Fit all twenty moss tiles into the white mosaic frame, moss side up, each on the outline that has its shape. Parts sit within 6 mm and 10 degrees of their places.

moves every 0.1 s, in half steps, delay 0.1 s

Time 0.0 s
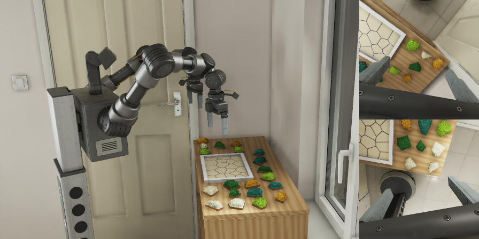C518 R531645665500600500540500409110e476562632 L513654798500600500459500591110e452585809

hold
R500496500 L500496500
R500484500e500484500 L500484500e500484500
R500468500e500466500 L500468500e501466503
R497454501e500456500 L499454502e500454500
R497446501e496452502 L497446501e499452494
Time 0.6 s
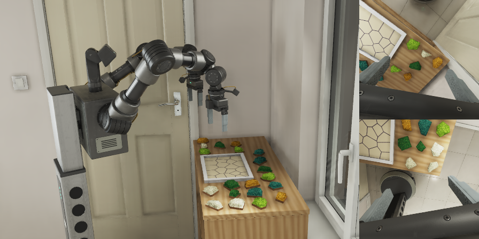C518 R532640665500600500541500409110e476559632 L514649798500600500459500591110e452582809

R499446502e496454502 L498446499e499454494
R500454500e499456502 L500454500e499456497
R500460500e500458500 L502460501e500458500
R500458500e500458500 L500458500e500458500
R500458500e500458500 L500456500e500458500
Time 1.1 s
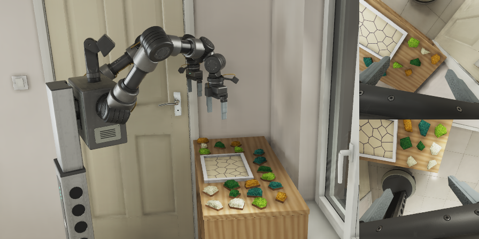C518 R531627665500600500541500409110e476547633 L514636798500600500459500591110e452570808

R500460500e501460498 L499460502e501460503
R500464500e504462498 L500466500e501462506
R500476500e505468496 L500476500e502468508
hold
hold
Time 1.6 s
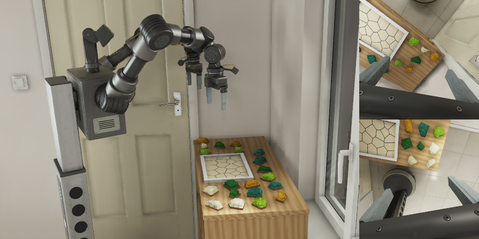C518 R531618665500600500540500409110e476536632 L513627798500600500459500591110e452559809

R500498500
hold
hold
hold
B499500496
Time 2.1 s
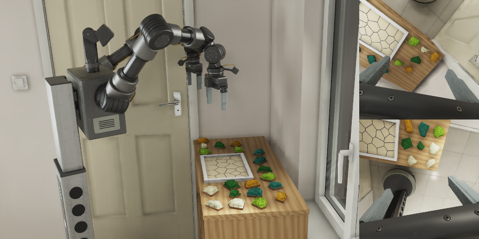C518 R531618665500600500541500409110e476536632 L513628798500600500459500591110e452559809

B498500490
B497500482
B495500476
R498500496 L499498494 B494500470
B492500464
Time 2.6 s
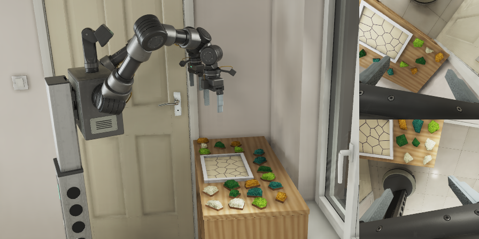C518 R526618656500600500535500406110e471536627 L516628790500600500465500594110e455559805

B491500458
B490500453
R498498499 B490501447
B489501443
R498500499 B487501438
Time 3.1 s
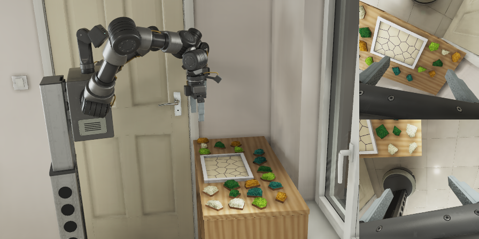C518 R508618630500600500518500402110e449536613 L521628763500600500482500598110e463559790

R497500498 L499498497 B486501434
B485501430
B485501426
B484501424
B484501422
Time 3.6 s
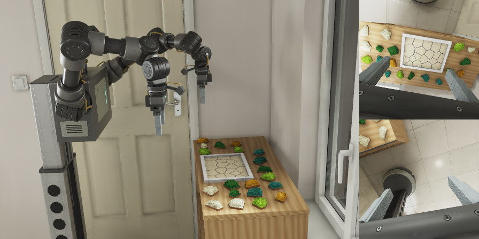C518 R471618598500600500492500400110e412536597 L520628723500600500508500600110e471559765

B483501419
B483501416
R497498501 B483502415
B483502416
B482502416
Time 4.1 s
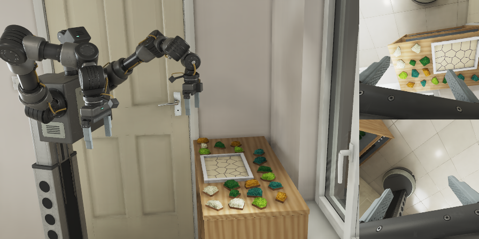C518 R426618576500600500464500407110e363536592 L507628683500600500536500593110e471559734

B482502417
B483502418
B483502418
B484501423
B484501424
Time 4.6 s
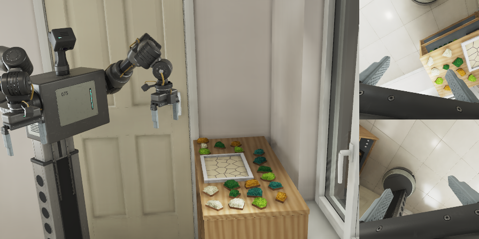C518 R363618568500600500434500425110e314536602 L476627640500600500566500575110e461559703

B485501426
B486501427
B487501433
B487501437
B488501442
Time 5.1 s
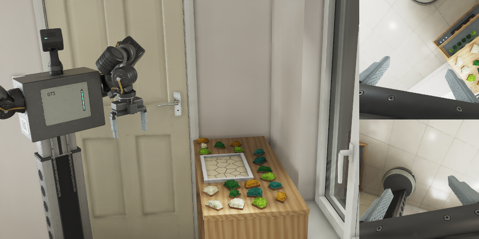C518 R314618577500600500416500445110e276536624 L443627616500600500583500555110e445559680

R503498502 L503500502 B489501446
B490501451
R504500501 B491501457
B492501462
B493501469
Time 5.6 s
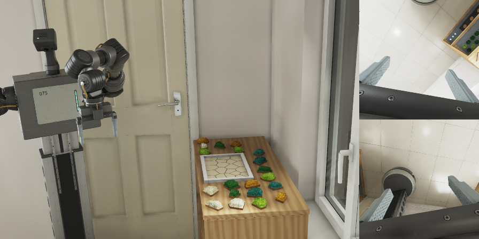C518 R284618591500600500408500462110e254536645 L417627605500600500592500538110e430559667

L503500502 B495501475
B497501481
B498501487
R504500498 L504502498
B502501502
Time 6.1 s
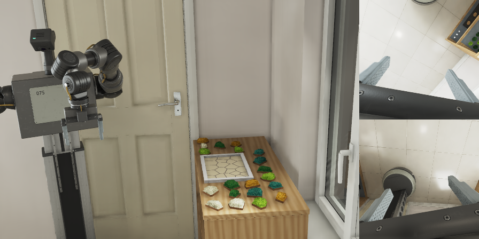C518 R272618598500600500405500469110e245536656 L406627602500600500595500531110e423559662

B508501510
B516501518
B524501526
R507502493 L508504496 B531501533
R507502493 B537502540
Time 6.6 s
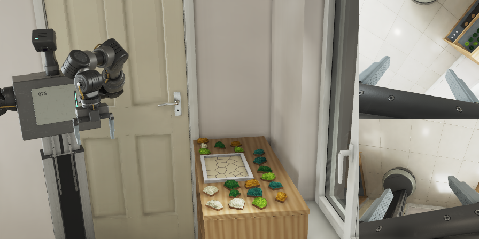C518 R286618586500600500408500461110e253536643 L420627601500600500592500539110e430559662

B544502549
B549503556
R506498499 B554503563
R508500498 B558503567
L506502502 B562504572
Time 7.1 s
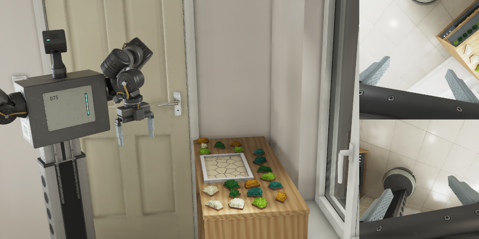C518 R332618553500600500418500442110e285536605 L459627597500600500582500558110e455559659

B563504577
B565505579
B565505579
B565505579
B563504575
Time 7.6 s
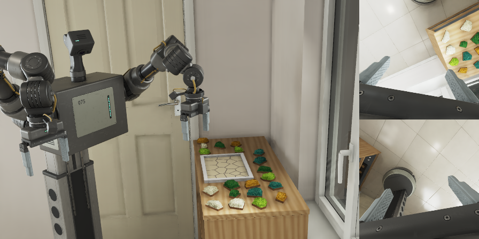C518 R405619526500600500439500421110e343536562 L513627606500600500561500579110e490559664

B561504573
B559504571
B555504567
B551503561
B544503553
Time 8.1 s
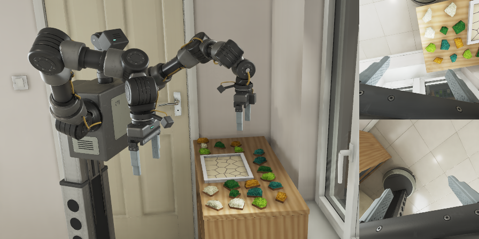C518 R469619522500600500461500408110e408536539 L554628626500600500539500592110e520559679

B539502547
L493496500 B533502538
L494496498 B526501528
R494498498 B518501519
B510501511
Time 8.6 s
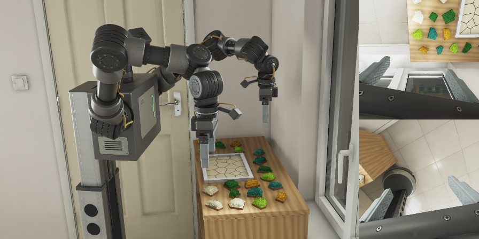C518 R515619529500600500478500402110e449536535 L580628646500600500522500598110e535559691

R489498498 L492496497
hold
hold
hold
hold
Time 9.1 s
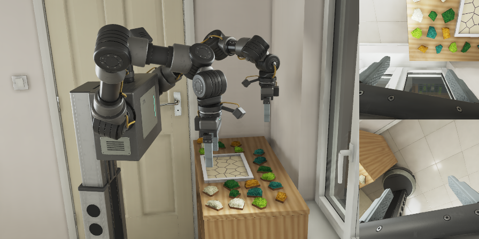C518 R516618529500600500479500402110e453536534 L580627647500600500521500598110e537559692

hold
hold
hold
hold
hold
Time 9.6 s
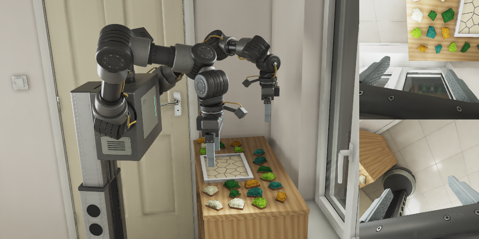C518 R517618529500600500479500402110e453536535 L580627647500600500521500598110e537559692

L500506507500502500472 B500500500
L498514513500506500500e505496525
L495530526500510500500e509492544
L489548538500514500500e516496563
L486568551500518500500e525510574
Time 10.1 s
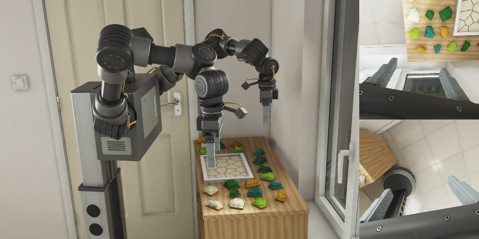C518 R517618529500600500479500402110e453536535 L580632651500600500526499597082e538558697

L487582556499520502500e530526577
L488594559499522502500
L486604558500522500500
L485610555500522500500
L486610553500520500500
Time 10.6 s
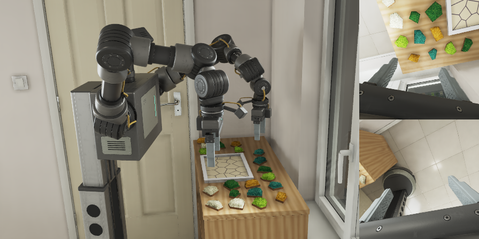C518 R517618529500600500479500402110e453536534 L576654665500600500542500591082e546566716

L486612558500520500500
L483616558498522499500
L484620554498522499500
L485622552500522500500e515574529
L485612548500518500500
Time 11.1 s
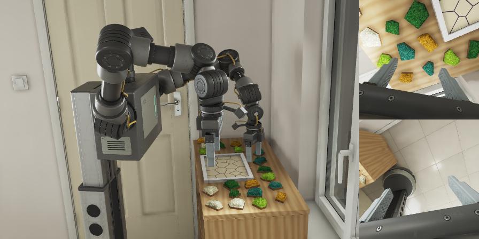C518 R517618529500600500479500402110e453536534 L572688681500600500561500579082e553585730

L487598542500516500500e507574533
L491570532500512500500e504564531
L494542520500508500500
L496520509
hold
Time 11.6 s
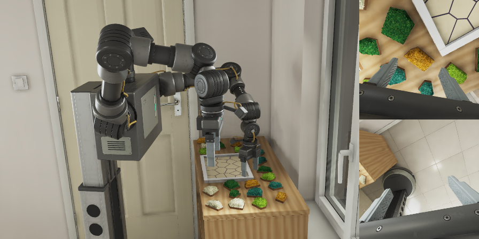C518 R517618529500600500479500402110e453536535 L570707689500600500570500572082e554601736

hold
hold
L503508499
L504518501500502500500
L503528499500504500500
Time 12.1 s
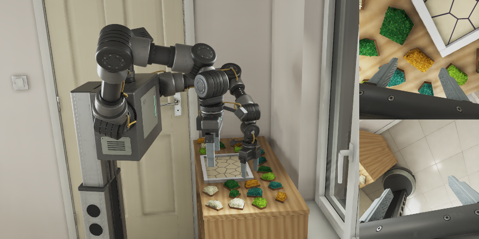C518 R517618529500600500479500402110e453536535 L570710689500600500570500572082e554603736

L502534497
L502538497
L501534498e499540502
L503526499
L502516501
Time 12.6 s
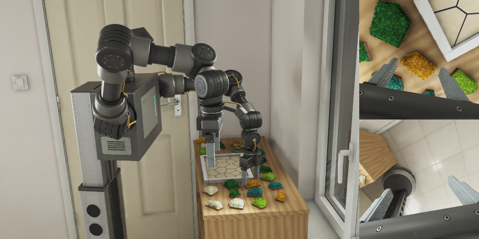C518 R517618529500600500479500402110e453536535 L570718689500600500571500570082e555610735

L500506500
hold
L500500500
hold
L500500500500500500472
hold
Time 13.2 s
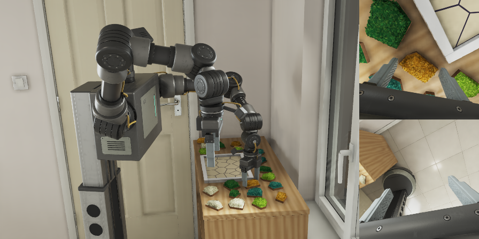C518 R517618529500600500479500402110e453536534 L571720689500600500571500570082e555613735

hold
hold
L500498500
L500492500
L500484500
